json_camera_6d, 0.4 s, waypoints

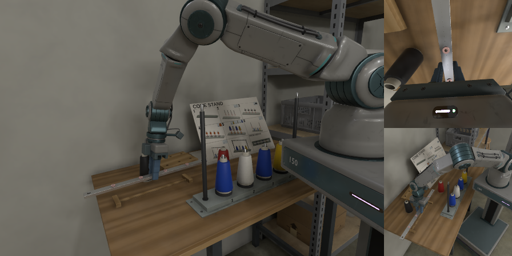R -136 165 758, -10 99 13, 52 16 -84, 23. Base. Camera 392, -5 -97 -23
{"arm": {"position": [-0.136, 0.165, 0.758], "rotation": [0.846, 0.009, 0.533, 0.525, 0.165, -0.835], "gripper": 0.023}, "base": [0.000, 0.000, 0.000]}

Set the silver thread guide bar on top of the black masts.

{"arm": {"position": [-0.069, 0.044, 0.734], "rotation": [0.827, 0.024, 0.562, 0.552, 0.163, -0.818], "gripper": 0.000}, "base": [0.000, 0.000, 0.000]}
